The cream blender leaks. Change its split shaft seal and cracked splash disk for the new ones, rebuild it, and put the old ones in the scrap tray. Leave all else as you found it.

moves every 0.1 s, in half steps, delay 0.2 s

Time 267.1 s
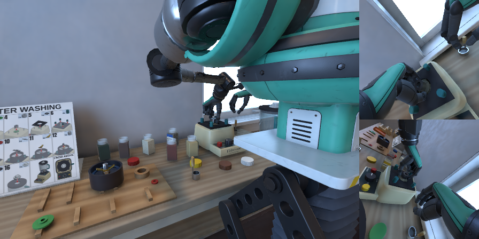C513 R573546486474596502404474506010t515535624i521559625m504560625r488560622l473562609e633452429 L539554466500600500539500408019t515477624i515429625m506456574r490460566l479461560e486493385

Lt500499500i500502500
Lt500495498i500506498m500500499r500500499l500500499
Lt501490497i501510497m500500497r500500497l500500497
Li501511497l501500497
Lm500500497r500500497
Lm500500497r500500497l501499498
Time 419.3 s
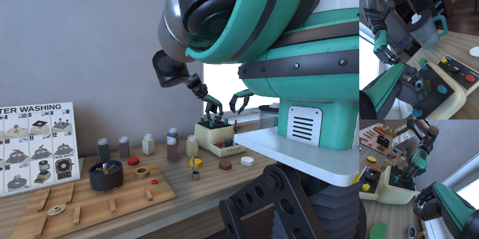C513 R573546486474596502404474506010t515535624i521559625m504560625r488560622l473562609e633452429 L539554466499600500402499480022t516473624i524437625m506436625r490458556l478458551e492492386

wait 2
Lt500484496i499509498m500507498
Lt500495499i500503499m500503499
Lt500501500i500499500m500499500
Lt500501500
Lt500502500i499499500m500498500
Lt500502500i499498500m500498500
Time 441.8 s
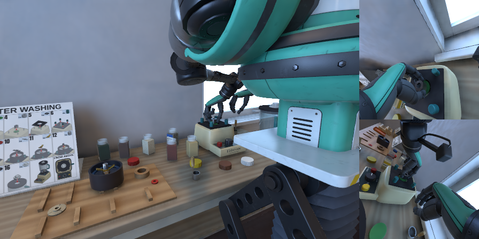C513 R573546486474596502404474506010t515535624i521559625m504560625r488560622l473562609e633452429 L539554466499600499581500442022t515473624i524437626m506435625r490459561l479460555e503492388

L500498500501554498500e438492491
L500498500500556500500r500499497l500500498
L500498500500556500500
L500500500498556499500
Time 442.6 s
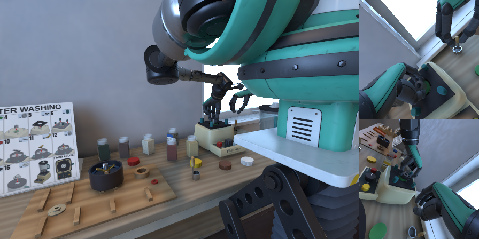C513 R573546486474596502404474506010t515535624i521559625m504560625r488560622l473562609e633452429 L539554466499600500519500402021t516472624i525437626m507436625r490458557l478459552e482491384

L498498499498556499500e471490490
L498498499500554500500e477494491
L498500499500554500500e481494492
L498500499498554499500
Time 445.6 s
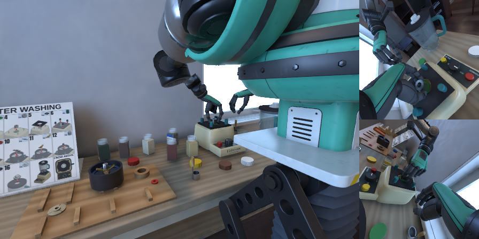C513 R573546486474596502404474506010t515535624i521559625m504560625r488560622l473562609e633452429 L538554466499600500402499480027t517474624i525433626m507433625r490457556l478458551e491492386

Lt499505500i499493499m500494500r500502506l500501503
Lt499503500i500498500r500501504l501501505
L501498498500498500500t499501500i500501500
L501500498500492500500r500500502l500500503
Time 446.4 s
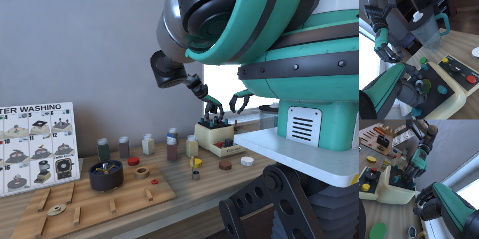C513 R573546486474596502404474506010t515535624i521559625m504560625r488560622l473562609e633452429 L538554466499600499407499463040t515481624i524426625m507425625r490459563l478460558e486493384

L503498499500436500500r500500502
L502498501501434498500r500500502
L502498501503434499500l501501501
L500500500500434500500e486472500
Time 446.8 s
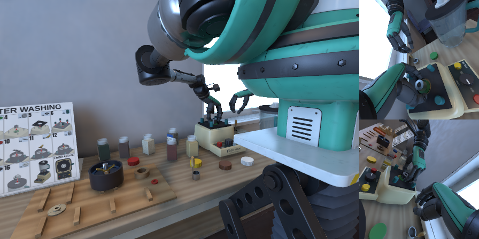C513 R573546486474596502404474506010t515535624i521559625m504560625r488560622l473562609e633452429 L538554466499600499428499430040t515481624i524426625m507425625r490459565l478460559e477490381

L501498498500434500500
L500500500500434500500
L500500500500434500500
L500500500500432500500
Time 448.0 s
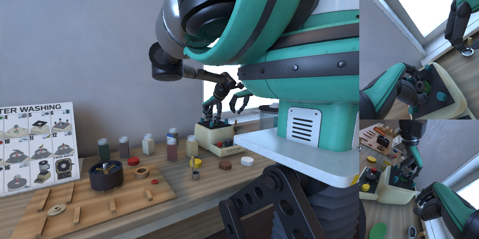C513 R573546486474596502404474506010t515535624i521559625m504560625r488560622l473562609e633452429 L539553467500600500555500417040t515481624i524426625m507425625r490459566l479461560e491490387

L501502498499440502500
L499500497499454502500
L499500497500470500500
L499500497500484500500
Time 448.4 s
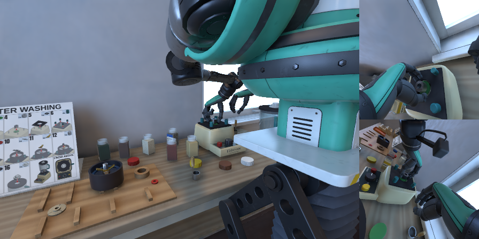C513 R573546486474596502404474506010t515535624i521559625m504560625r488560622l473562609e633452429 L539554467500600500584500445040t515481624i524426625m507425625r490459566l479461560e505492388

hold
hold
hold
hold
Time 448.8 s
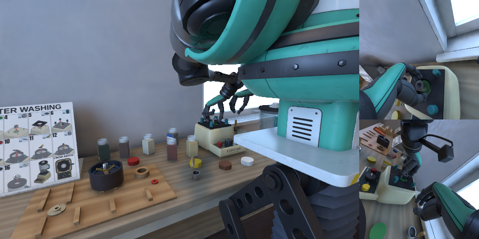C513 R573546486474596502404474506010t515535624i521559625m504560625r488560622l473562609e633452429 L539554466500600500587500451040t515481624i524426625m507425625r490459566l479461560e507492388

Lt500495500i500505500m500505500
hold
Lt500495500i500505500m500505500
Lt500496500i500505500m500505500
Lt500496500i500505500m500505500
Lt500496500i500505500m500505500
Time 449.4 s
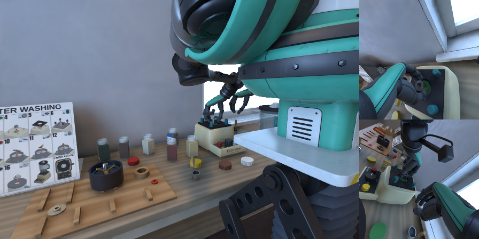C513 R573546486474596502404474506010t515535624i521559625m504560625r488560622l473562609e633452429 L539554466500600500587500451028t515475624i524432625m507432625r490459566l479461560e507492388

Lt500499500i500501500m500501500
L500500500t500491498i499504499m499504499r500500499l500500499
Lt501482495i499508498m499507497r500500497l500500497
Lt502476492i498511496m499510495l501500497
L500500500500504500500r500500497
L500500500500512500500t502477492i498512496m500511496r500500497l501499497
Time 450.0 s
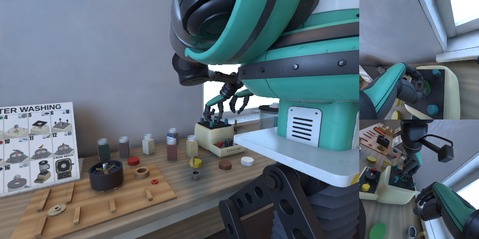C513 R573546486474596502404474506010t515535624i521559625m504560625r488560622l473562609e633452429 L539554466500600500587500451023t515473624i524435626m506435625r490460564l479461558e507492388

L499498502500524500500t502477493
L499498502500536500500r500500497l500500498
L499498502500548500500r500499497l500500498
L499498502500554500500e439492494
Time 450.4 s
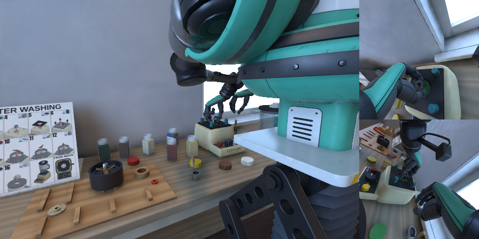C513 R573546486474596502404474506010t515535624i521559625m504560625r488560622l473562609e633452429 L539554466499600500581500442022t515472624i524435625m506435625r490460561l479460555e502493388

L498498499500554500500m500510496r500499497l500499498e440490492
L500498500498554499500e445492489
L500498500498556499500e449494486
L500498500501556498500r500499499l500499499e451492486
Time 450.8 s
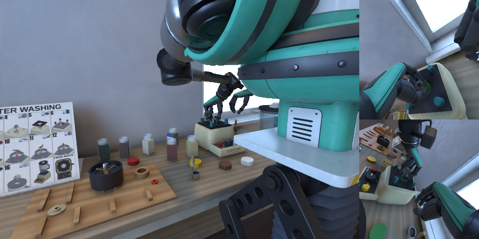C513 R573546486474596502404474506010t515535624i521559625m504560625r488560622l473562609e633452429 L539554466499600500555500417022t515473624i524435625m506436625r490459557l479460552e490492386

L500500500501556498500
L500500500500556500500
L500500500498556499500
L500498500498556499500
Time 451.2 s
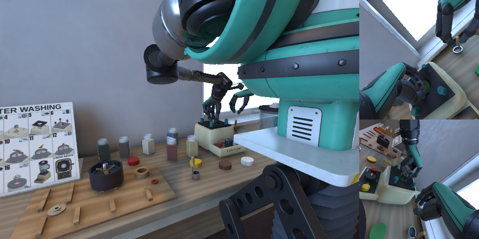C513 R573546486474596502404474506010t515535624i521559625m504560625r488560622l473562609e633452429 L539554466499600500519500402022t515473624i524436625m506436625r490458556l478459551e481490383

L500498500499554497500
L500500500501554498500e477490491
L500500500501554498500
L500500500500556500500
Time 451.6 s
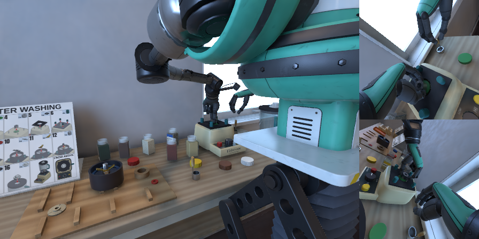C513 R573546486474596502404474506010t515535624i521559625m504560625r488560622l473562609e633452429 L539554466500600499480499402022t515473624i524436625m506436625r490458556l478459551e476489381

L500500500500556500500
L500500500500556500500
L500500500500556500500
L500500500498556499500
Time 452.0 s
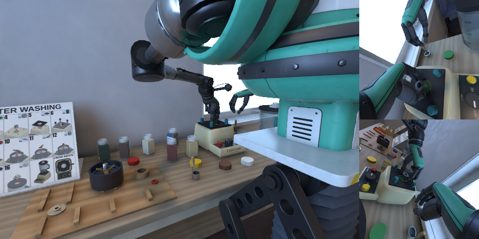C513 R573546486474596502404474506010t515535624i521559625m504560625r488560622l473562609e633452429 L539554466499600500445499417022t515473624i524436625m506436625r490458556l478459551e475489381

L500500500500556500500
L500502500500556500500
L500500500500554500500
L500500500500552500500
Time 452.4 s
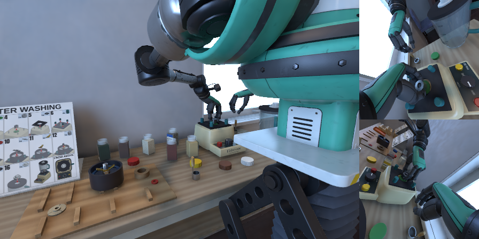C513 R573546486474596502404474506010t515535624i521559625m504560625r488560622l473562609e633452429 L539554466499600500417499444022t515473624i524435625m506436625r490458556l478459551e481493382

L500500500500546500500
L500500500500534500500
L500500500500520500500
hold
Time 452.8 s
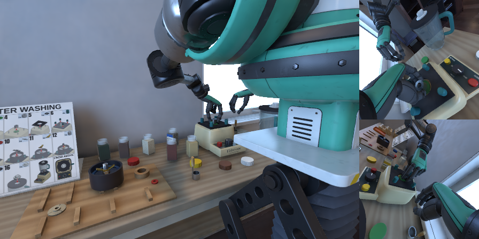C513 R573546486474596502404474506010t515535624i521559625m504560625r488560622l473562609e633452429 L538554466500600499403500474022t515473624i524435625m506436625r490458556l478459551e490493386

hold
hold
hold
hold
hold
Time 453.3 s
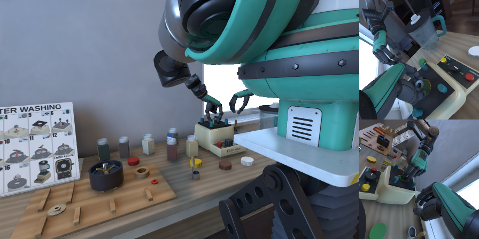C513 R573546486474596502404474506010t515535624i521559625m504560625r488560622l473562609e633452429 L538554466500600500402500480022t515473624i524435625m506436625r490458556l478459551e492492386

hold
L500502500
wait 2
Lt500482495i499509498m500507498
Lt500494498i500503499m500502499
Lt500501500i500499500m500499500
Lt500501500m500499500
Lt500501500i499498500m500498500
Lt500502500i500498500m500498500
Lt500505500i500494500m500494500r500501501l500501501
Lt500507500i500493500m500493500r500503503l501502503
Lt500504500m500494500r500501506l500502505
Lr500500505
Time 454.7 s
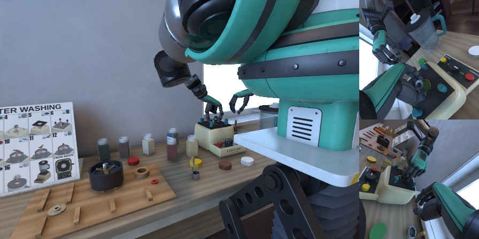C513 R573546486474596502404474506010t515535624i521559625m504560625r488560622l473562609e633452429 L538554466500600499402500480033t515478625i524429625m506430625r490459557l478459552e492493386

L498500499500498500500r500501503l500500502
L498500499500492500500r500500502l501500502
L498500499500482500500r500500502
L501498498500464500500r500500502l500500502e451498486
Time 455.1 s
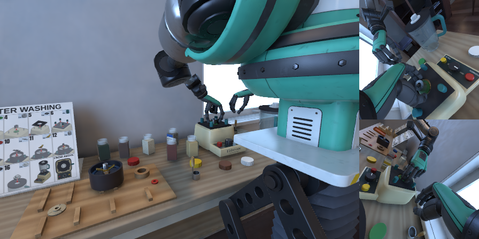C513 R573546486474596502404474506010t515535624i521559625m504560625r488560622l473562609e633452429 L538554466500600499402500479040t515481624i524426625m506426625r490460563l478461556e491493386

L500500500502448501500r500500502l500500502
L500498500502438501500
L500498500500436500500l500500501
L500498500500434500500
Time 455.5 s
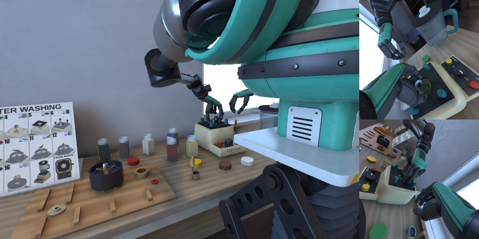C513 R573546486474596502404474506010t515535624i521559625m504560625r488560622l473562609e633452429 L538554466499600500412499453040t515481625i524426625m506426625r490460565l479461559e481492382

L500498500501434498500
L501498498501434498500
L500498500500434500500
L500500500500434500500
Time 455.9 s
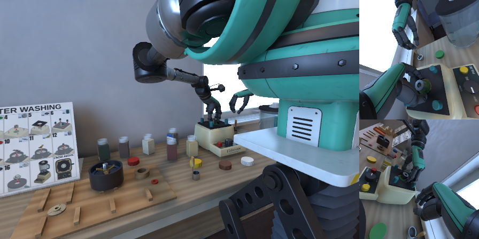C513 R573546486474596502404474506010t515535624i521559625m504560625r488560622l473562609e633452429 L538554466499600500441499419040t515481625i524426625m506426625r490460566l479461559e475488381

L500500500500434500500e513496509
L500500500500432500500e523498513
L500498500500432500500
L500498500500434500500
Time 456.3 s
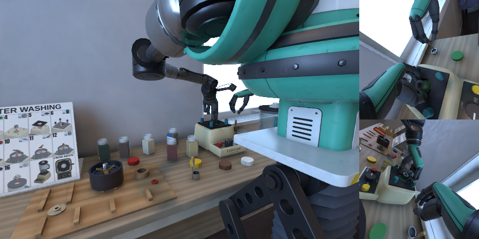C513 R573546486474596502404474506010t515535624i521559625m504560625r488560622l473562609e633452429 L538554466500600500483499401040t515481625i524426625m506426625r490460566l479461559e477487382

L501500498500434500500
L500500500499434502500
L502500501499432502500
L503500499501432503500
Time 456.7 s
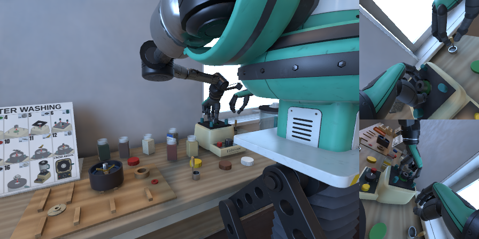C513 R573546486474596502404474506010t515535624i521559625m504560625r488560622l473562609e633452429 L539554466500600500529500404040t515481625i524426625m506426625r490460566l479461559e485489385

L502500497499434502500e569520509
L499498497499436502500e570516507
L499502497499440502500e570508507
L501502498500454500500e559500506
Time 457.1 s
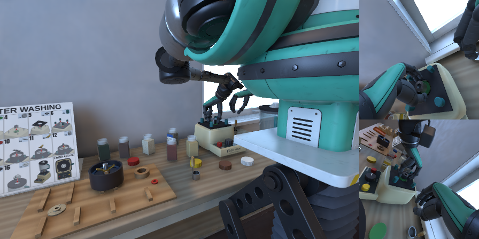C513 R573546486474596502404474506010t515535624i521559625m504560625r488560622l473562609e633452429 L539554467500600500569500428040t515481625i524426625m506426625r490460566l479461559e498492387

L501500498500470500500
hold
L501500498499496502500
hold
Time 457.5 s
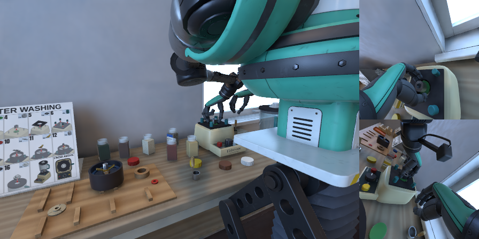C513 R573546486474596502404474506010t515535624i521559625m504560625r488560622l473562609e633452429 L539554467500600500587500450040t515481625i524426625m506426625r490460566l479461559e507492388

L500498500500500500500
hold
hold
Lt500494500i500505500m500504500
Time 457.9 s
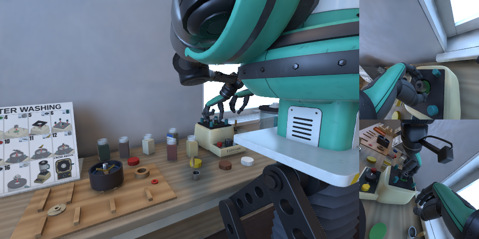C513 R573546486474596502404474506010t515535624i521559625m504560625r488560622l473562609e633452429 L539554467499600500587500451040t515481625i524426625m506426625r490460566l479461559e507492388

hold
Lt500495500i500505500m501504500
Lt500495500i500505500m501504500
Lt500501500i500505500m500504500
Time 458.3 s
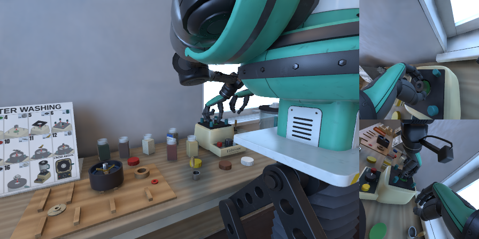C513 R573546486474596502404474506010t515535624i521559625m504560625r488560622l473562609e633452429 L539554467500600500587500451031t515476625i524431625m506430625r490460566l479461559e507492388

Li500505500m500504500
Li500505500m500504500
Li499500500m500504500
L500500500500504500500i500499500m500505500
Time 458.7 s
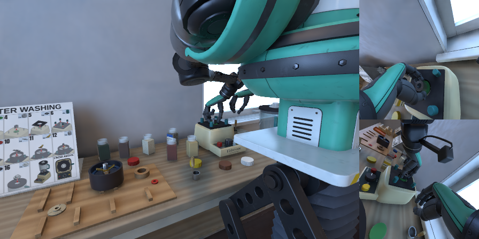C513 R573546486474596502404474506010t515535624i521559625m504560625r488560622l473562609e633452429 L539554467499600500587500451026t515477625i524436626m507435625r490460566l479461559e507492388

L501500498500510500500t500494499i500504499m500501499
L501500498500522500500t501486497i499508498m500504498r500500498l500500498
L500500500500538500500t501480495i498511497m499508496r500500497l501500497
L500500500500548500500t501484496i499509497
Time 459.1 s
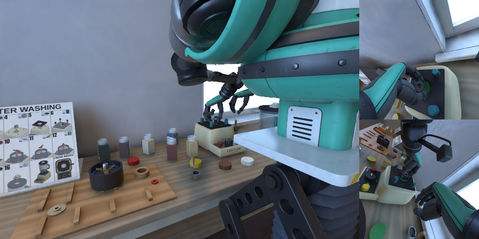C513 R573546486474596502404474506010t515535624i521559625m504560625r488560622l473562609e633452429 L539554467499600500583500445024t516475624i524436625m507436625r490460565l479461559e504493388

L500500500500552500500r500500497l501499497
L500500500498554499500t500485496m500507498r500500497
L500500500498556499500m500506498r500500497l500500498e442492489
L501500498501556498500i498508498r500500497l500500498e445490489
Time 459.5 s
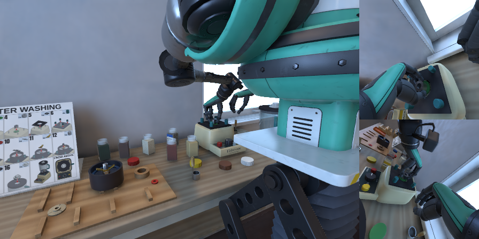C513 R573546486474596502404474506010t515535624i521559625m504560625r488560622l473562609e633452429 L539554467499600500559500419022t516475624i524437625m506437625r490460561l479460555e493493386

L499500497501556498500t500482495i498509497m500507497l500500498
L498500499498554499500t501480495i498511497m500509497r500499498l500499498
L498500499498554499500t500483495i498510497m500508497
L498500499500554500500t500481494i498511496m500509496r499499499l500499499
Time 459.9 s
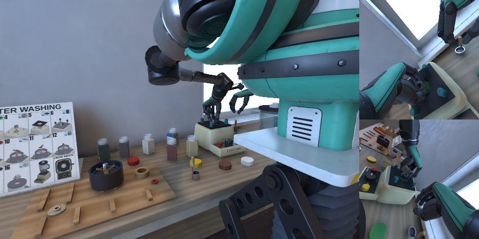C513 R573546486474596502404474506010t515535624i521559625m504560625r488560622l473562609e633452429 L539554466499600500523500403022t516474624i524437625m506437625r491460558l479460552e483491384

L498500499500556500500t501479494i498513496m500510496r499499499
L498500499498556499500l500499499e472490491
L498500499499554497500r500499499e477488491
L498500499499554497500r500499499
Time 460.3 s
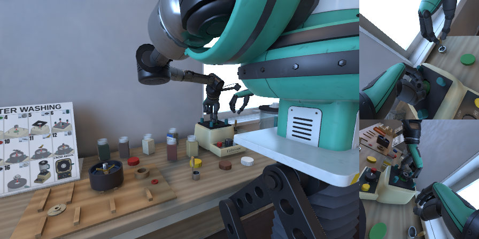C513 R573546486474596502404474506010t515535624i521559625m504560625r488560622l473562609e633452429 L539554466499600500485499401022t516474624i525437625m506437625r490459557l479459551e477490381

L498500499500554500500
L498500499500554500500
L497500498498556499500
L497500498498556499500
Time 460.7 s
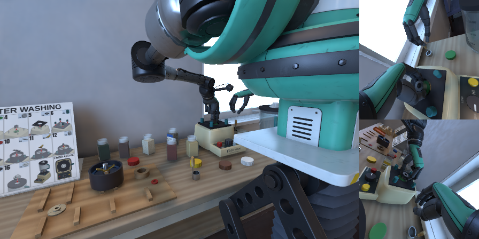C513 R573546486474596502404474506010t515535624i521559625m504560625r488560622l473562609e633452429 L539554466499600500449500414022t516474624i525437626m506437625r490458556l478458551e475489380

L496500499498556499500
L496500499497554501500
L496500499497554501500
L496500499500554500500
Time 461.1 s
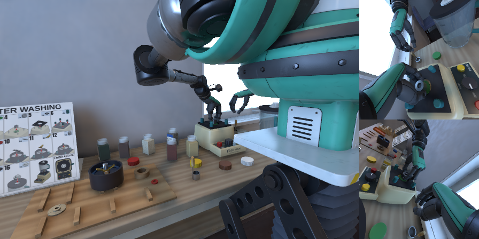C513 R573546486474596502404474506010t515535624i521559625m504560625r488560622l473562609e633452429 L539554466499600500420499440022t516473624i525437626m506437625r490458556l478458551e479492381

L496502499500554500500
L497502501497544501500
L497502501497532501500t499480494i497514495r500499500
L496500499497518501500
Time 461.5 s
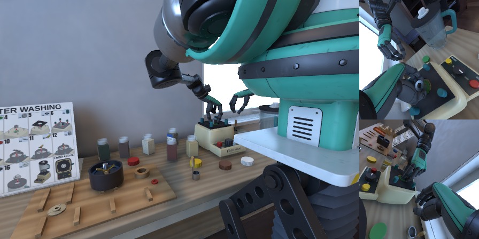C513 R573546486474596502404474506010t515535624i521559625m504560625r488560622l473562609e633452429 L539554466499600500404500472021t516473624i525437626m506437625r490458556l478458551e488493385

L496500499499508502500
hold
hold
hold
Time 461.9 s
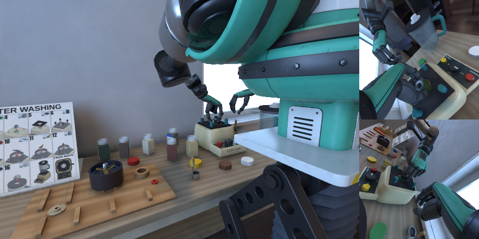C513 R573546486474596502404474506010t515535624i521559625m504560625r488560622l473562609e633452429 L539554466499600500402499480021t516473624i525437626m506437625r490457556l478458551e492492386

hold
L500500500500500500500
hold
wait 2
Lt499487497i498508498m500506498
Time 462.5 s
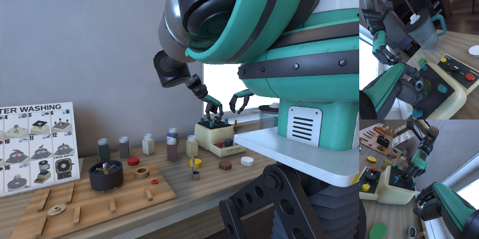C513 R573546486474596502404474506010t515535624i521559625m504560625r488560622l473562609e633452429 L539554466499600500402500480022t516474624i524437626m506437625r490457556l478458551e492493386

Lt500498500i500501500m500501500
Lt500501500i500499500m500499500
Lt500501500i500499500m500499500
Lt500501500i500498500m500498500
Lt500502500i500498500m500498500
Lt499507499i500491499m500491499r500501502l500501502
Lt499506500i499491500m500492500r500503504l500501503
Lt499503500i499494500r500502506l501503504
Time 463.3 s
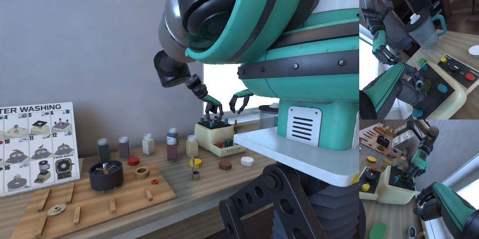C513 R573546486474596502404474506010t515535624i521559625m504560625r488560622l473562609e633452429 L538554466499600500402499480032t516478624i525432626m506432625r490457557l478458551e492492386

Lr500501503l501502505
L498500499500496500500t500499500r500500502l500500503
L498500499500488500500r500500502l500500503
L498500499500476500500
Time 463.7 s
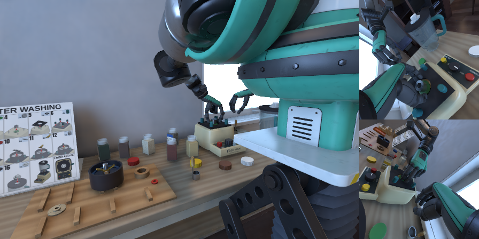C513 R573546486474596502404474506010t515535624i521559625m504560625r488560622l473562609e633452429 L539554466499600500402499479040t515481624i524426626m506426625r490460562l479461557e491493386

L498500499500460500500r500500502l500500502
L498500499500446500500r500500502
L500498500500438500500r500500502
L500498500500434500500e454482485
